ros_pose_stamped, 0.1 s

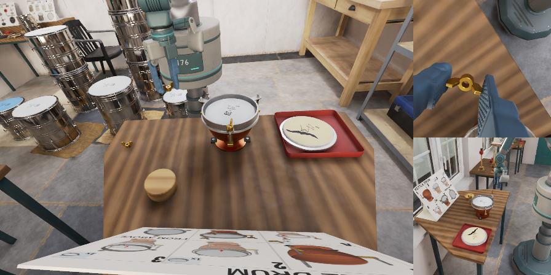R 472 -21 185, 0 -1 -100, -54 84 -1, 39. Base. Camera 1077 107 476, -75 -5 -66, 2 99 -10
pose: {position: {x: 0.4724, y: -0.0209, z: 0.1849}, orientation: {x: 0.280, y: -0.960, z: 0.007, w: 0.000}}
gripper: {position: 0.0390}
base: {forward: 0.0000, left: 0.0000, turn_left: 0.000}

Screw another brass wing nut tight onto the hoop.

pose: {position: {x: 0.4845, y: 0.0392, z: 0.1958}, orientation: {x: 0.383, y: -0.924, z: 0.003, w: 0.000}}
gripper: {position: 0.0331}
base: {forward: -0.0001, left: 0.0000, turn_left: 0.000}
